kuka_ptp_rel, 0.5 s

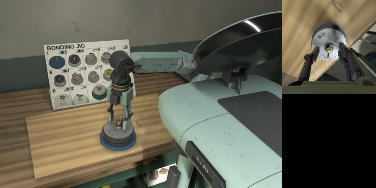R joints 39 115 -60 125 -52 97 145, 485 181 107, 0 0 -100, -76 -65 0, 58. Torso joints 519. Base. Camera -271 462 726, 77 -37 -52, -39 -92 8

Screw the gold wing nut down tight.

PTP_REL {A1 -2.92, A2 -4.37, A3 1.73, A4 0.01, A5 -2.08, A6 4.27, A7 -15.77}
SET_torso({t1 -2.0})
